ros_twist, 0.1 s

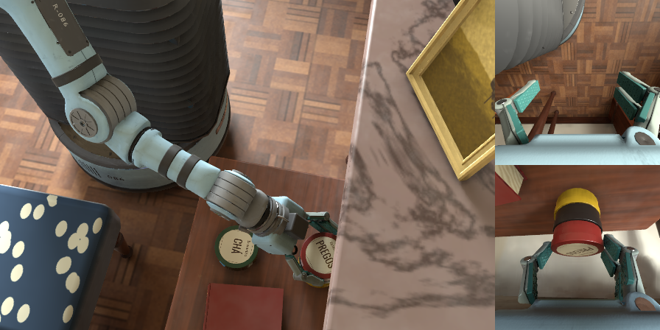R 560 -459 556, 68 -7 -73, 11 99 0, 84. L 266 212 532, 0 0 -100, 0 100 0, 120. Camera 511 -711 1470, -12 39 -91, 98 21 -3

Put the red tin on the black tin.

right_twist: {linear: {x: 0.000, y: 0.000, z: 0.000}, angular: {x: -0.02, y: 0.03, z: 0.00}}
right_gripper: {position: 0.070}
left_twist: {linear: {x: 0.000, y: 0.000, z: 0.000}, angular: {x: 0.00, y: 0.00, z: 0.00}}
left_gripper: {position: 0.120}
